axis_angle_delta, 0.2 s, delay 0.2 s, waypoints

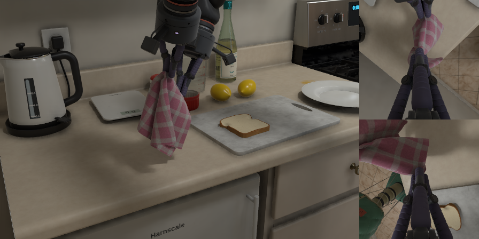R 704 -273 152, 19 45 -87, 87 -48 -6, 4. L 702 -195 225, 26 -31 -91, -94 -30 -17, 4. Camera 446 543 443, 28 -88 -39, -95 -30 -2

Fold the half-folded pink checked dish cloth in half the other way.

right position: -4.7 1.7 0.0; rotation: 0.41 0.75 0.52 9.7; gripper: 0.0
left position: -4.1 1.4 0.0; rotation: -0.34 0.85 0.39 19.0; gripper: 0.0
